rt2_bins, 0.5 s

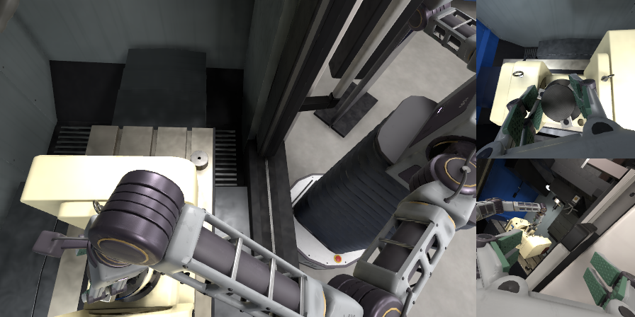R 343 -32 626, 27 96 -7, 90 -23 38, 112. L 426 856 387, 21 45 -87, 90 -44 0, 58. Camera 283 745 865, 22 -36 -90, -73 -68 10

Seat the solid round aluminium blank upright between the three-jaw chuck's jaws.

0 128 128 128 128 128 128 0 129 127 118 129 127 127 145
